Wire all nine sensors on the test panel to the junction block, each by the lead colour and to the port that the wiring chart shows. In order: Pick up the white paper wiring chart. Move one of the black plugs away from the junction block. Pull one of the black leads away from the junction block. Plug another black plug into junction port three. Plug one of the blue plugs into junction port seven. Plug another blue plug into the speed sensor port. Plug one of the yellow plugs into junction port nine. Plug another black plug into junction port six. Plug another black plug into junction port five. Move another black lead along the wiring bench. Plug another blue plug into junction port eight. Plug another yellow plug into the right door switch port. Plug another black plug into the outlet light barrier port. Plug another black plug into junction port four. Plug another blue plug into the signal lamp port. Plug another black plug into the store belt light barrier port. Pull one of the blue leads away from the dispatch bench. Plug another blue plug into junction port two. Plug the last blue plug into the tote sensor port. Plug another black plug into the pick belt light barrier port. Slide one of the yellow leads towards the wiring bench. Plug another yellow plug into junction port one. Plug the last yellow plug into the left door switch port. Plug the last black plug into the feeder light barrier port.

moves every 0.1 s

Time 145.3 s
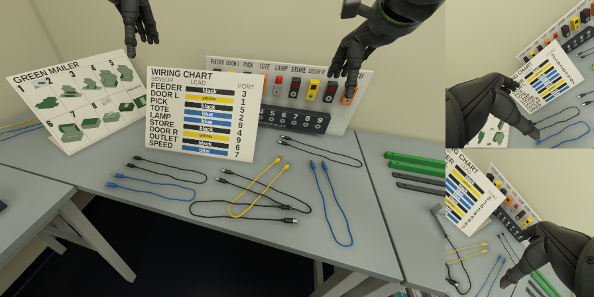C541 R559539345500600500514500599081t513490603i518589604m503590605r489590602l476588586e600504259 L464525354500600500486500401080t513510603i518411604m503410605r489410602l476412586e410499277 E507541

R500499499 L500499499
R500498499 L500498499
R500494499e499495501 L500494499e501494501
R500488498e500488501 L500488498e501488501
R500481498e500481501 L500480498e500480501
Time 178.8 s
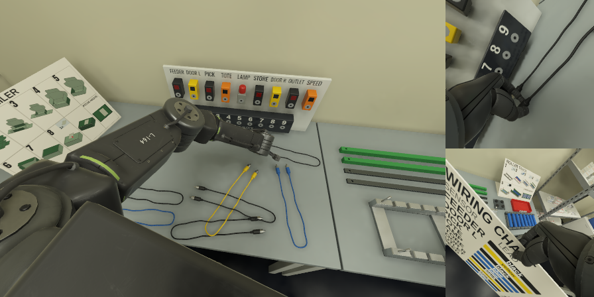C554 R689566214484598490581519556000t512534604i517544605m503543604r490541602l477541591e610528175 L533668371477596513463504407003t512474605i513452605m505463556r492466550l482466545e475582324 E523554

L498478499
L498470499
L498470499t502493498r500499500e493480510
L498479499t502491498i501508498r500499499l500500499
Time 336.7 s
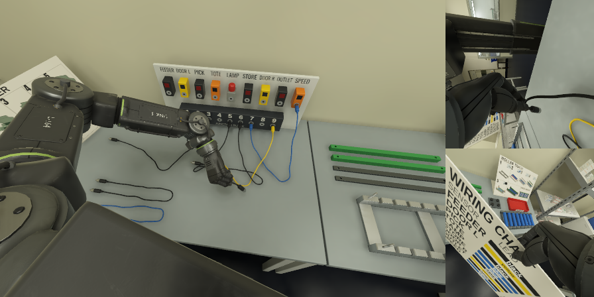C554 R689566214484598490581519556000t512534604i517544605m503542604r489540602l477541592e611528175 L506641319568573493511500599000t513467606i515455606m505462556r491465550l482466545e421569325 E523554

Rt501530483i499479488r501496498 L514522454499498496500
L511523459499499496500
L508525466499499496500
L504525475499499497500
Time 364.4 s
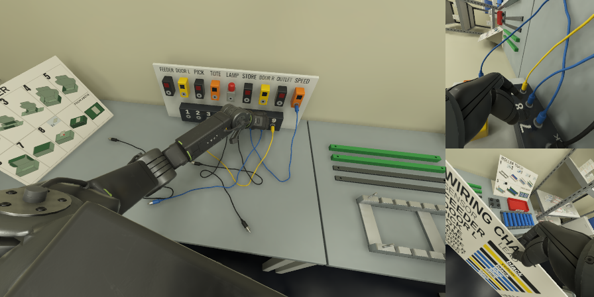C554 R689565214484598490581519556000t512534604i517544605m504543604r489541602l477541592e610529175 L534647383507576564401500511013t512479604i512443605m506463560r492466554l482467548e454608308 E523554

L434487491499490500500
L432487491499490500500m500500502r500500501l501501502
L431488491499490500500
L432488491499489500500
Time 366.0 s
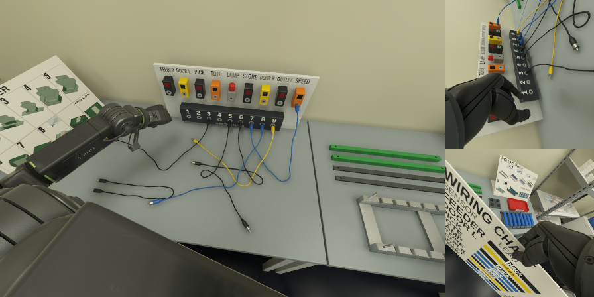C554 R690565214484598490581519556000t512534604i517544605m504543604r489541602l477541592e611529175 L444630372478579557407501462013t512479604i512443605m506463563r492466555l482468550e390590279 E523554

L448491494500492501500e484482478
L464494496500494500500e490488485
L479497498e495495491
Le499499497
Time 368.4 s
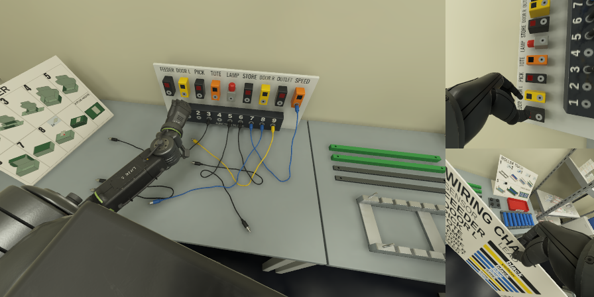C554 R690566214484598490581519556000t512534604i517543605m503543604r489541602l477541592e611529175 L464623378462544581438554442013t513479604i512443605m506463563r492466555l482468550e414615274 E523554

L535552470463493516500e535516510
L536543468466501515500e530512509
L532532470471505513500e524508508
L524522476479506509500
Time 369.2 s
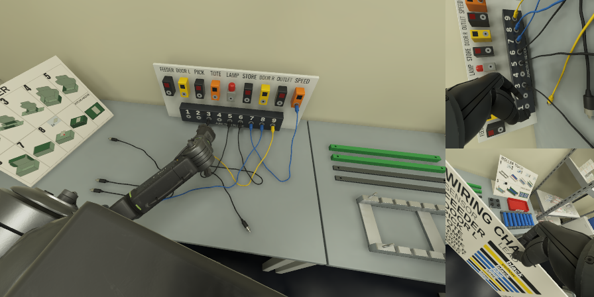C554 R689565214484598490581519556000t512534604i517543605m503543604r489541602l477541592e611529175 L479643363447566553431503427013t513479604i512443605m506463563r492466555l482468550e428621278 E523554

L499507504500500499500
L500516508
L501528515
L501536518
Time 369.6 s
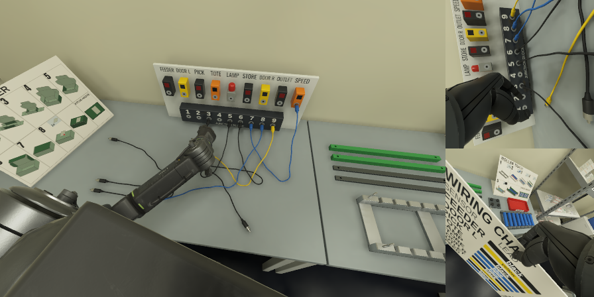C554 R689565214484598490581519556000t512534604i517543605m503543604r489541602l477541592e611529175 L480646365447567553431503427013t513479604i512443605m506463563r492466555l482468550e429621279 E523554

L501535518499501499500
L501527514
L500516508
hold
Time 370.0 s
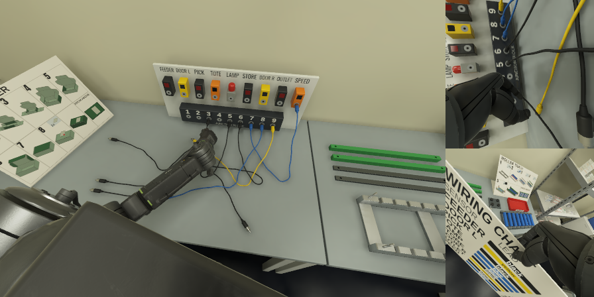C554 R689565214484598490581519556000t512534604i517543605m503543604r489541602l477541592e611529175 L480657371448567552431503428013t513479604i512443605m506463563r492466555l482468550e433622280 E523554

hold
hold
hold
hold
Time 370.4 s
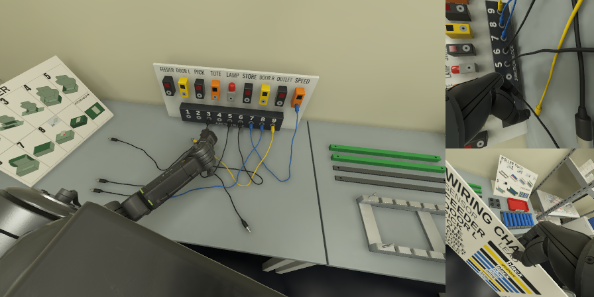C554 R689565214484598490581519556000t512534604i517543605m503543604r489541602l477541592e611529175 L481658371448568552431503428013t513479604i512443605m506463563r492466555l482468550e433622281 E523554

L498508501501499500500
L497515502501498500500
L497520502
L497518501
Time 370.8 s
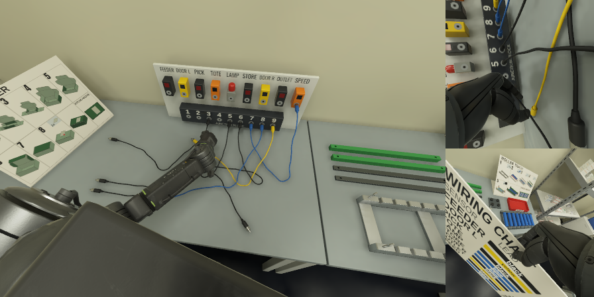C554 R689565214484598490581519556000t512534604i517543605m503543604r489541602l477541592e611529175 L480662372447567552432503427013t513479604i512443605m506463563r492466555l482468550e435622280 E523554

L498516500
L499514499
L499510499
L498505500
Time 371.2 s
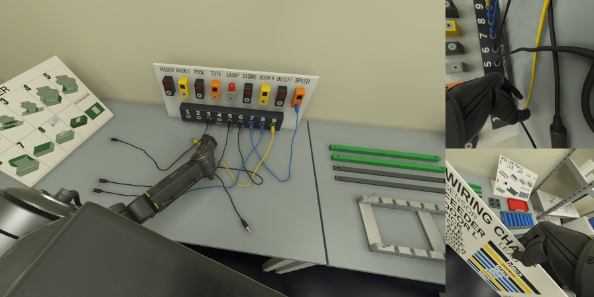C554 R689565214484598490581519556000t512534604i517543605m503543604r489541602l477541592e611529175 L480667372447567552432503427013t513479604i512443605m506463563r492466555l482468550e436623280 E523554

L496502502
L494501504
L493501505
L492501505
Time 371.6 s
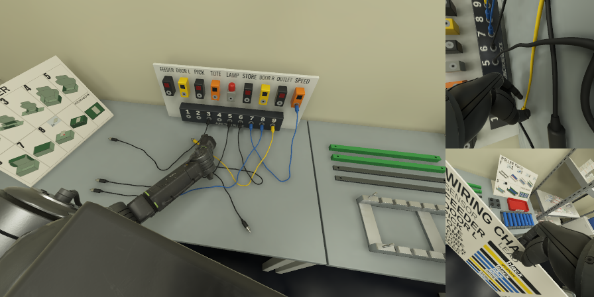C554 R689565214484598490581519556000t512534604i517543605m503543604r489541602l477541592e611529175 L479668373447567552432503427013t513479604i512443605m506463563r492466555l482468550e436622280 E523554

L492500505
L492500505
L493500505
L493501505
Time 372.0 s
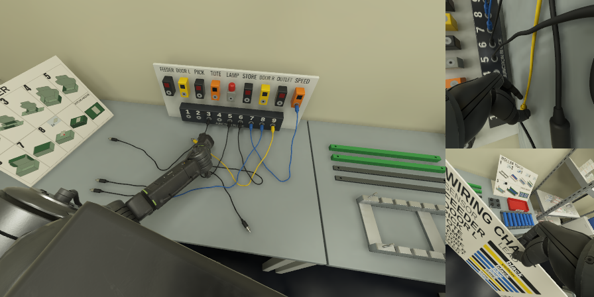C554 R689565214484598490581519556000t512534604i517543605m503543604r489541602l477541592e611529175 L477668375447567552432503427013t513479604i512443605m506463563r492466555l482468550e435622281 E523554

Rt501529484r501497499 L494501504
L494500504
L494500504
L494500504
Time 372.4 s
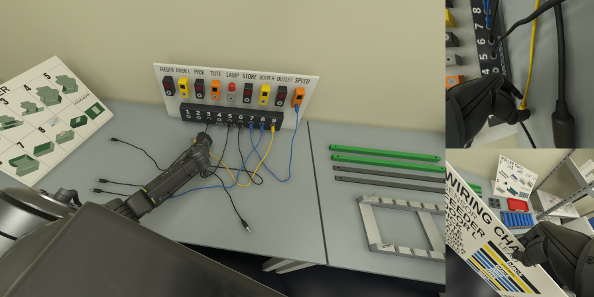C554 R689565214484598490581519556000t512534604i517543605m503543604r490541602l477541592e611529175 L475668377447567552432503427013t513479604i512443605m506463563r492466555l482468550e434621282 E523554

L494500504
L494500504
hold
L497500501
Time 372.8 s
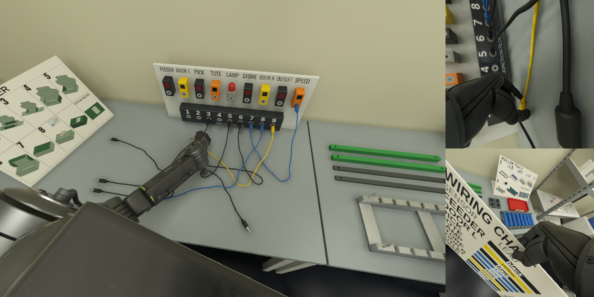C554 R689565214484598490581519556000t512534604i517543605m503543604r490541602l477541592e611529175 L474668378447567552432503427013t512479604i512443605m506463563r492466555l482468550e434621283 E523554

Lt500500501
hold
hold
hold
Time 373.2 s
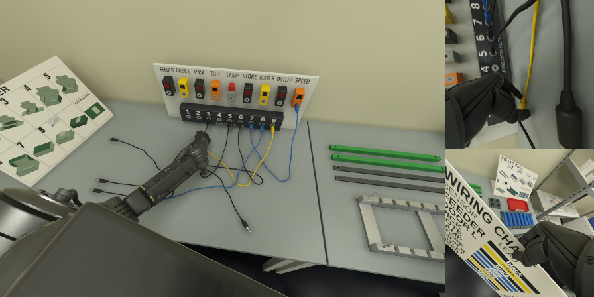C554 R689565214484598490581519556000t512534604i517543605m503543604r490541602l477541592e611529175 L473668378447567552432503427013t512479605i512443605m506463563r492466555l482468550e434621283 E523554

L498500499t501500500
hold
hold
hold
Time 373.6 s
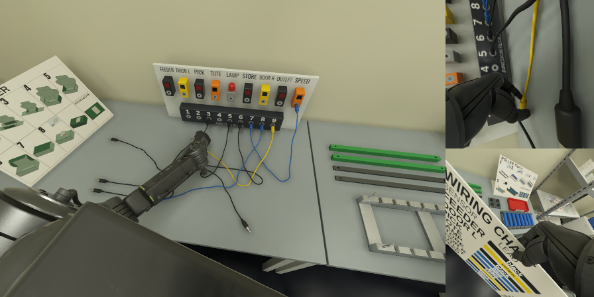C554 R689565214484598490581519556000t512534604i517543605m503543604r490541602l477541592e611529175 L473668378447567552432503427013t512478605i512443605m506463563r492466555l482468550e434621283 E523554

L498500500t501494500i501505500
hold
Li500505500
Lt500494500i500505500
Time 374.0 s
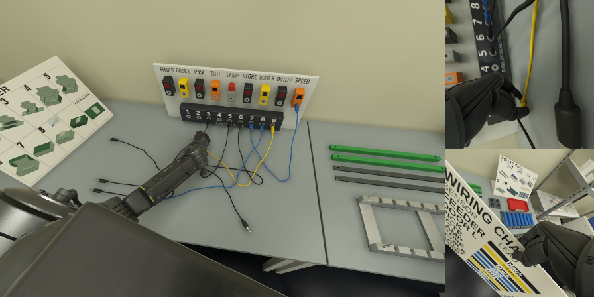C554 R689565214484598490581519556000t512534604i517543605m503543604r490541602l477541592e611529175 L473668378447567552432503427006t512474605i513447605m506463563r492466555l482468550e434621283 E523554

Lt500495500i500505500
Lt501498500
Lt501493498i501507498m500500499l500500499
Lt502488496i502512496m500500497r500500498l500500498
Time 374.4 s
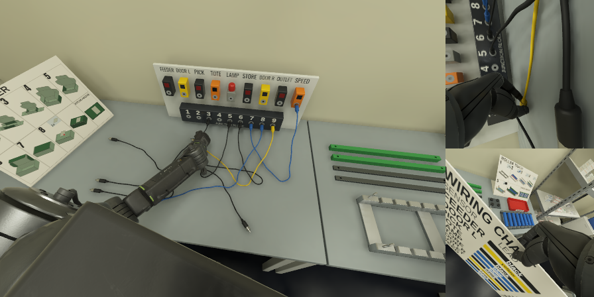C554 R689566214484598490581519556000t512534604i517543605m503543604r490541602l477541592e611529175 L473668378447567552432503427003t512472605i513450606m506463563r492466555l482468550e434621283 E523554

Lt502484495i503515495
Lm500500497r500500497l501500498
Li502514495m500500497l501499498
Lt502484494i502516494r500500498
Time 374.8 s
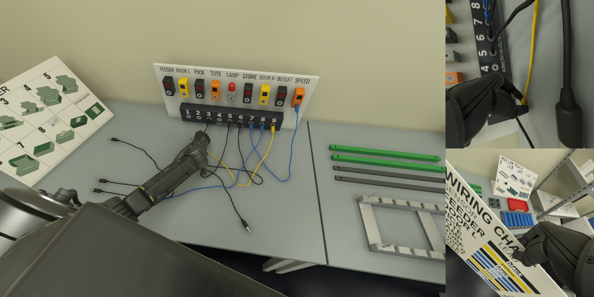C554 R689565214484598490581519556000t512534604i517543605m503543604r490541602l477541592e611529175 L473668378447567552432503427001t512471605i514450606m506463559r492466553l483467547e434621283 E523554

Lm500500497r500500498l500500498
Lr500500498l500500498
Lm500500497r500500498
hold
L499500498m500500498r500500498l500499498
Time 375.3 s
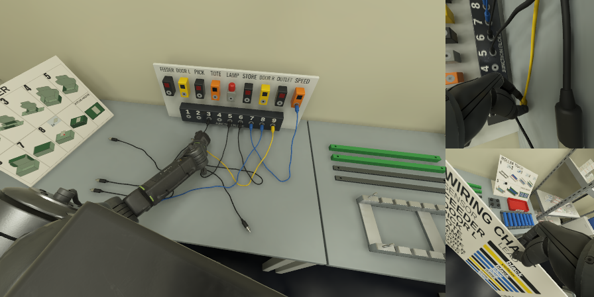C554 R689565214484598490581519556000t512534604i517543605m503543604r490541602l477541592e611529175 L473668378447567552432503427001t512471605i514450606m506463555r492466550l482467545e434621283 E523554

L504499494
L509499490
L514498487m500499499r499499499l500499499
L515498485
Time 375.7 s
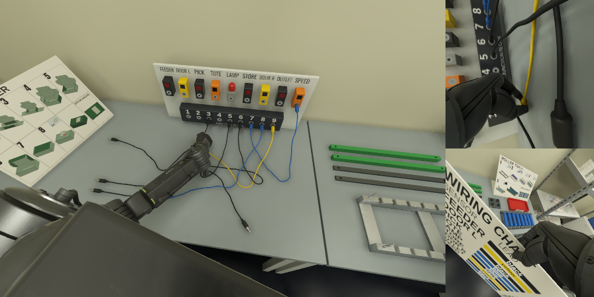C554 R689565214484598490581519556000t512534604i517543605m503543604r490541602l477541592e611529175 L475668376447567552432503427001t512471605i514450606m506463554r492466548l482466543e435622281 E523554

L516497484t502486496i501514495
L515495484t501490498i500510497r500499499
L513487486t501492498i500508497m500500501r500499500l500500501
L510479489m500501501
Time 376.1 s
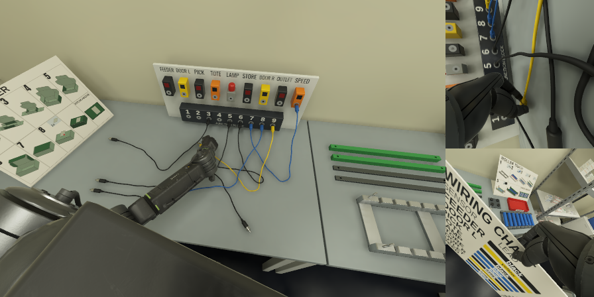C554 R689565214484598490581519556000t512534604i517543605m503543604r490541602l477541592e611529175 L481666370447567552432503427003t512471605i513450606m506462553r491465547l482465543e437623278 E523554

L507474493m500501502r500500501
L504476495t501491497r500500501
L501483497
hold
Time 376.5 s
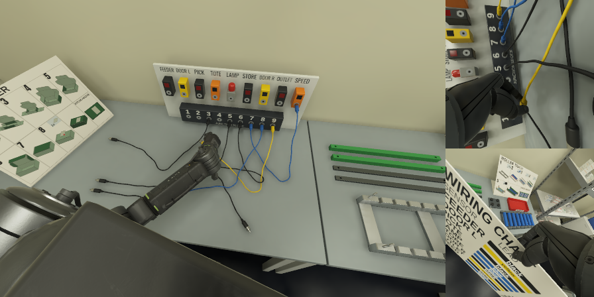C554 R689565214484598490581519556000t512534604i517543605m503543604r490541602l477541592e611529175 L484659368447567552432503427002t512471605i513450606m506463555r491465549l482465544e436623278 E523554

hold
hold
hold
L505490500500503500500
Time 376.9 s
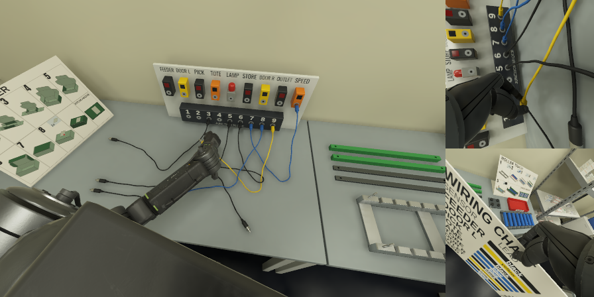C554 R689565214484598490581519556000t512534604i517543605m503543604r490541602l477541592e611529175 L484658368447567552432503427002t512471605i513450606m506463555r491464549l482465544e436623278 E523554

L511480499500506500500
L520465499499511500500e493493515
L526455499499515500500
L531449500499519500500t501490497i502509497l501501501
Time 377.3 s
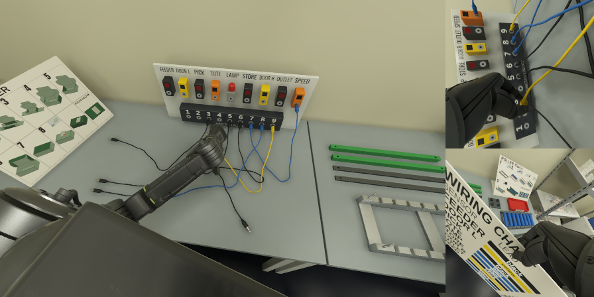C554 R689566214484598490581519556000t512534604i517543605m503543604r490541602l477541592e611529175 L491646368454567558423503436002t512471605i513450606m506463555r491464549l482465544e434622282 E523554

L535448499499521500500t501489497i502511497
L539449499499523499500t501488496i502512496m500499499r500500499l500500499
L542451499499525500500t501486496i502513496m500499498
L545455500499527500500t501485495i502515495
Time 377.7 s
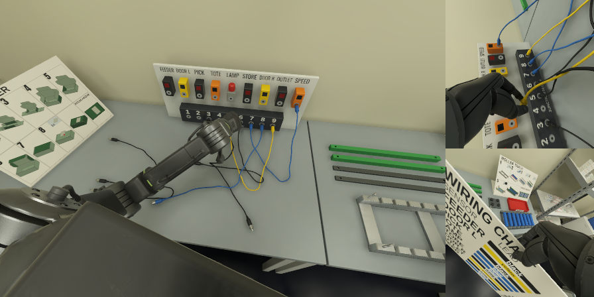C554 R689566214484598490581519556000t512534604i517543605m503543604r490541602l477541592e611529175 L506629368471568568409502459002t511471605i514450606m506462554r492465548l482465543e434617292 E523554

L548461500499529500500t502484494i503516494r500499499
L550470501498530500500i502516494
L552478501498531500500
L551489503499530500500
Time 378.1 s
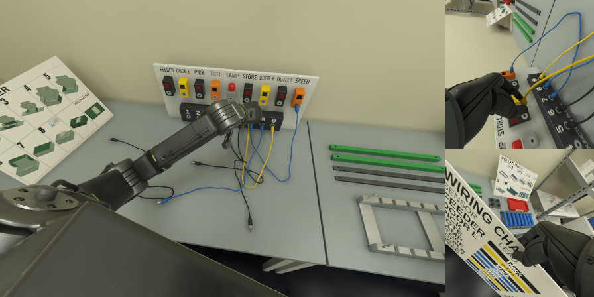C554 R689566214484598490581519556000t512534604i517543605m503543604r490541602l477541592e611529175 L524620369494569572400500492002t511471605i513450606m506462553r492464547l482465543e439611304 E523554

L546498507499527500500
L534504517499520499500
L521506527499512499500
L510506531
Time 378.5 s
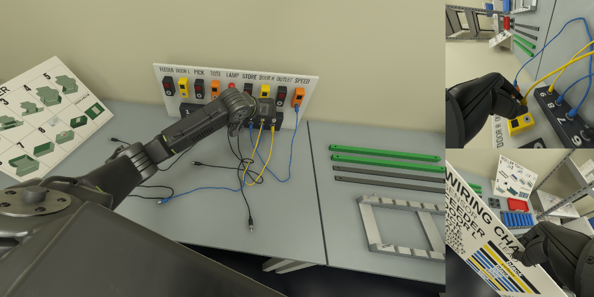C554 R689566214484598490581519556000t512534604i517543605m503543604r490541602l477541592e611529175 L536621375510569571401500514002t511471605i513450606m506462553r492464547l482465543e445605312 E523554

L505504529
L502503519
hold
Lt503486496i502514495m500500499
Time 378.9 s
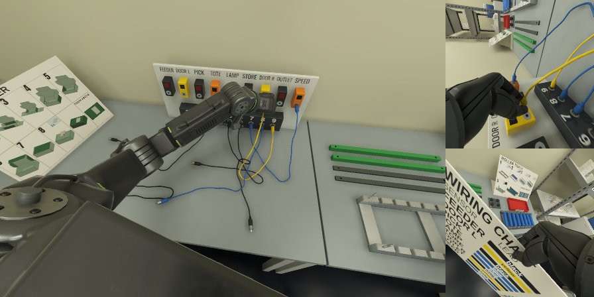C554 R689566214484598490581519556000t512534604i517543605m503543604r490541602l477541592e611529174 L538623381511570571401500515002t511471605i513450606m506462553r492464547l482465543e448602315 E523554

Lt503490497i502510497
Lt502492498i501508498m500500501
L498499500r500501501l501500501
Li501509497m500501502
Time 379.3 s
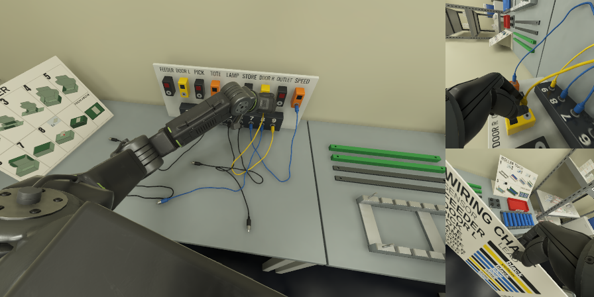C554 R689566214484598490581519556000t512534604i517543605m503543604r490541602l477541592e611529175 L538623381511570571401500515003t512471605i513450606m506462554r492464548l482465544e448602315 E523554

hold
hold
L499502502499500500500
L499506504498500500500
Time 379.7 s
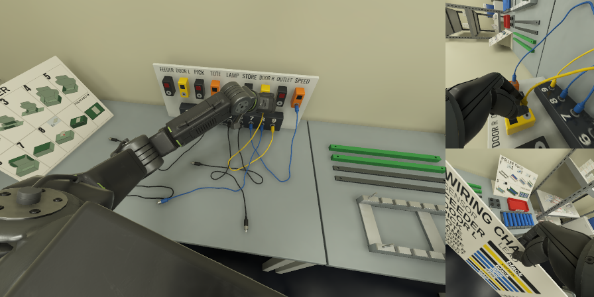C554 R689566214484598490581519556000t512534604i517543605m503543604r490541602l477541592e611529175 L538623381511570571401500515002t512472605i513450606m506463555r492465548l482465544e448602315 E523554

L500508506497500500500
L500509507497500500500
L500507507
L499505506498500500500
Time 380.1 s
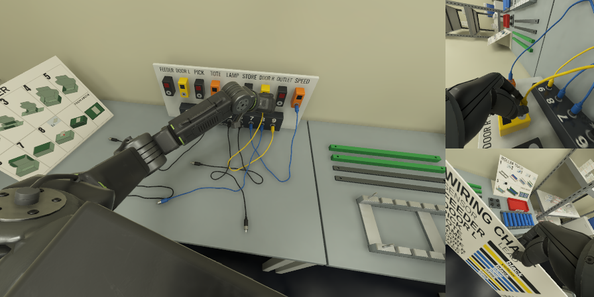C554 R689566214484598490581519556000t512534604i517543605m503543604r490541602l477541592e611529174 L538626384510572568401500515002t512472605i513450606m506463555r492465548l482465544e450601316 E523554

L499501505
Ri498479488r500496498 L499500505
L499499505
L499499505
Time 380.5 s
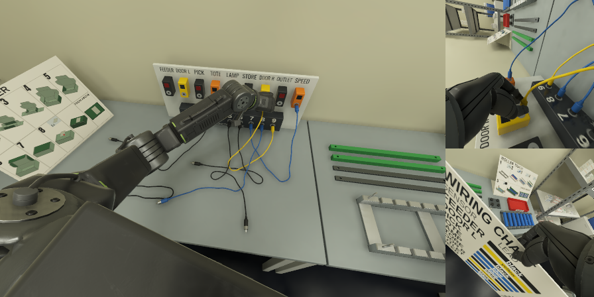C554 R689566214484598490581519556000t512533604i518543605m503543604r489541602l477541592e611529175 L538627386510573568401500515002t512472605i513450606m506463555r492465548l482465544e452600317 E523554

L499499505
L499499505
Lt500489497m500500501r500500501l500500501
L499499503t500488496i502510497
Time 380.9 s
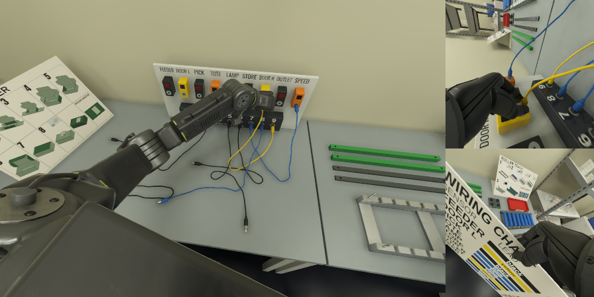C554 R689566214484598490581519556000t512533604i518543605m503543604r489541602l477541592e611529175 L539627387510573568401500515002t513472605i513451606m506463555r492465549l482465544e453599318 E523554

Lt500487496i502511497m500499499r500500499l500500499
Lt500486495i502512495r500499498
Lt500485495i502515495
Lt500484494i502516494m500500499
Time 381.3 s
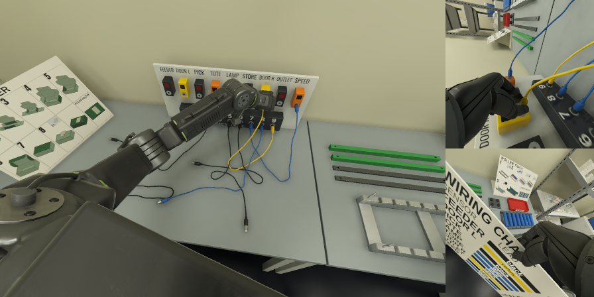C554 R689566214484598490581519556000t512533604i518543605m503543604r489541602l477541592e611529175 L539627387510573568401500515002t513471605i513450606m506462554r492464548l482465543e453599318 E523554

Lt500481493i503518493
Lt502472487i505527486
L498500502t503466482i506533480
L498500504i505533480
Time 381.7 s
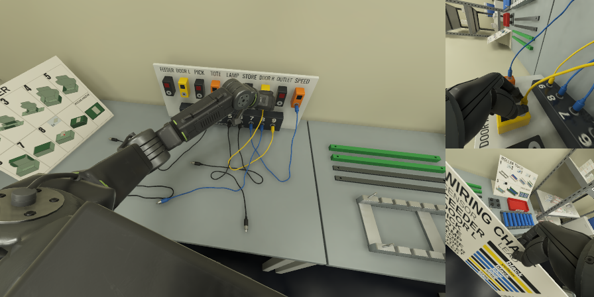C554 R689566214484598490581519556000t512533604i518543605m503543604r489541602l477541592e611529175 L539627387510573568401500515001t512470605i514451606m506462553r492464547l482465543e453599318 E523554

L498500507
L498500510t504466482
L497500511
L497500510
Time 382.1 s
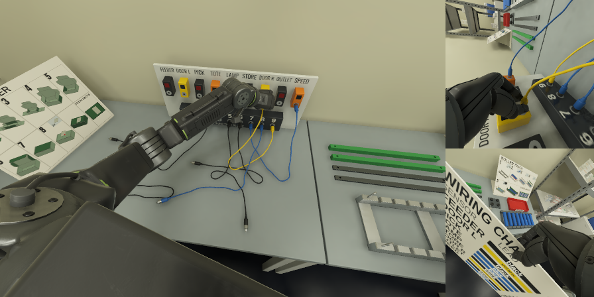C554 R689566214484598490581519556000t512533604i518543605m503543604r489541602l477541592e611529176 L539627390511573568401500515001t513470605i514451606m506462553r492464547l482465543e454598319 E523554

hold
hold
hold
L498500502
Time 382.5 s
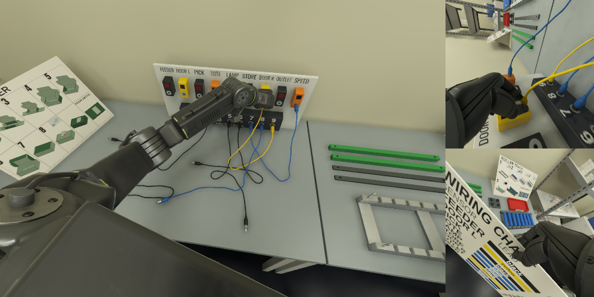C554 R689566214484598490581519556000t512533604i518543605m503543604r489541602l477541592e611529176 L538627390511573568401500515001t513470605i514451606m506462553r492464547l482465543e454598320 E523554

L499500499
L499500496
L499500494
hold
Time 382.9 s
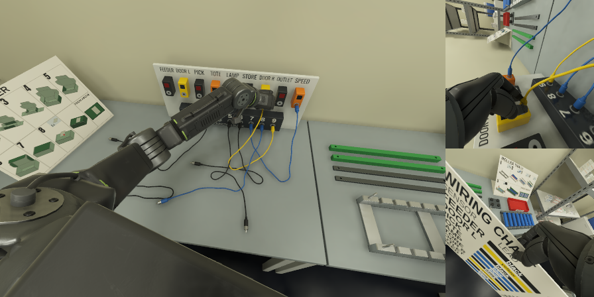C554 R689566214484598490581519556000t512533604i518543605m503543604r489541602l477541592e611529174 L539627388510573568401500515001t511470605i514451606m506462553r492464547l482465543e453599318 E523554

L499499495t505469484i506530483m500500499l500499499
Lt506468483i506531482
Rt500529484r502495498 Lt506466482i507533480
hold
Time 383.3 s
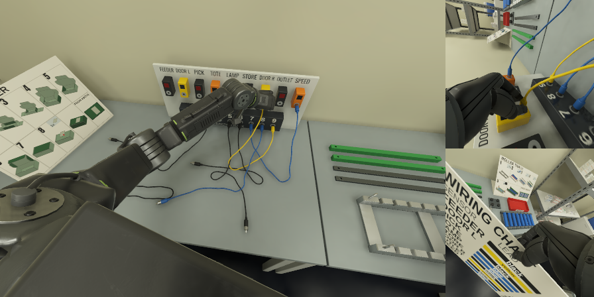C555 R689566213484598490581519556000t512533604i518543605m503543604r489541602l477541592e610529174 L538627387510573568401500514001t510470604i513451606m506462552r492464547l482465542e453599317 E523554

Lt507466482
L499499498t503482493i503518492
L500499501t501500500i501500500
L500498502t500501500i499499500
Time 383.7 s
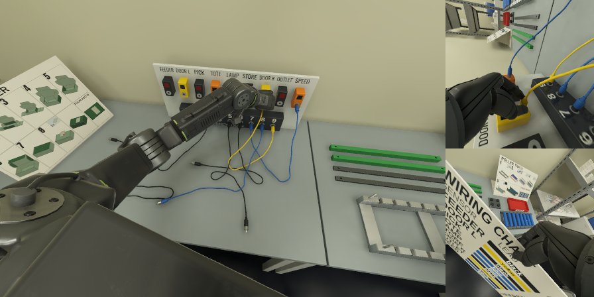C555 R689565213484598490581519556000t512533604i518543605m503543604r490541602l477541592e611529174 L539627388510573568401500514002t510471605i518451606m506462552r492464547l482465542e453599317 E523554

Lt500501500i497498500
Lt499501500i498498500
Lt500502499i499498499
L499500500t500507499i498493499m500501504r500502502l500501503
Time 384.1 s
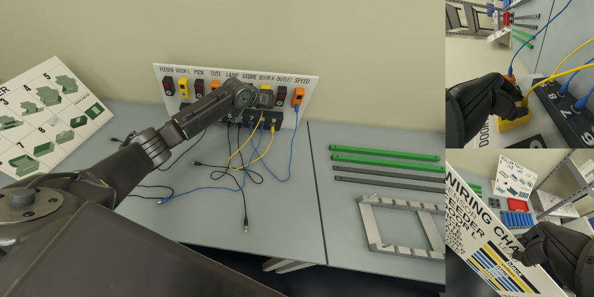C554 R689566214484598490581519556000t512533604i518543605m503543604r490541602l477541592e611529175 L539627389510573568401500515006t510474605i514448606m506462552r492464547l482465542e454598318 E523554

Lt502508499m500501505r500501503l500501502
L498495497t502505500i499496500m499500505r500502506l501502505
L496487492t502501500m499500505l500501502
L491482488500499500500m500500502r500500503l501502503
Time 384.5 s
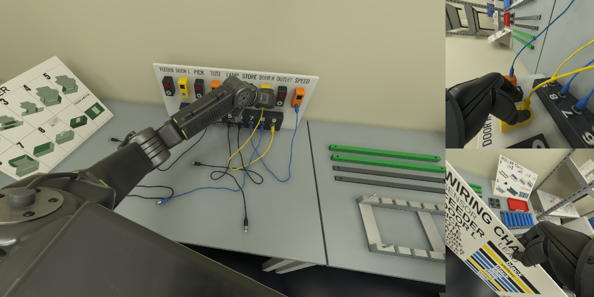C554 R689566214484598490581519556000t512533604i518543605m503543604r490541602l477541592e610529174 L539624387510573568401500515014t512480604i512442605m505463559r492466553l482467547e453598318 E523554

L484481485m500500502r500500502l500501502
L471487482499498500500m500500502r500500502
L457495480498497500500m500500503l500500501
L445503479497495500500m500500502l500500501
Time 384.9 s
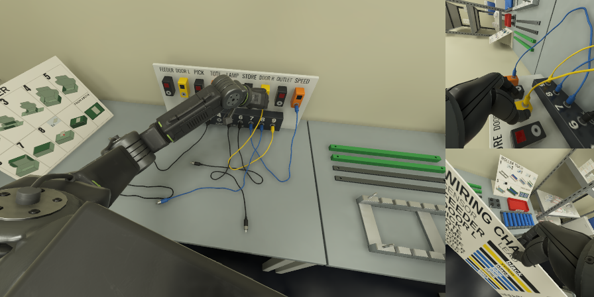C554 R689566214484598490581519556000t512533604i518543605m503543604r490541602l477541592e610529174 L529621381508574567401500512014t513479604i512442605m505464561r492466555l482468549e443600316 E523554

L438507478497495500500
L436508478497495500500m500500501l500500501
L435508477497495501500
L436508478497495501500
